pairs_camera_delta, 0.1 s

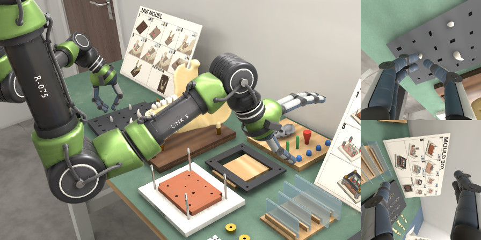R 268 19 1027, 85 18 50, 32 -92 -21, 126, tips 0 -75 146, 12 74 147, -12 74 147. L -244 -47 1617, 10 87 49, 99 -8 -7, 10, tips 0 14 146, 12 -13 146, -12 -13 146. Base. Camera 809, -10 -87 -49

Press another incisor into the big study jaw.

R: position x=+0 y=+0 z=+0 thumb thumb_x=+0 thumb_y=+0 thumb_z=+0 index index_x=+0 index_y=+0 index_z=+0 middle middle_x=+0 middle_y=+0 middle_z=+0 | L: position x=+0 y=+4 z=+4 rotation rx=+0.2 ry=-0.1 rz=+0.0 grip=+1 index index_x=+0 index_y=+0 index_z=+0 middle middle_x=+0 middle_y=+0 middle_z=+0 | base forward=+0 left=+0 turn_left=+0.0
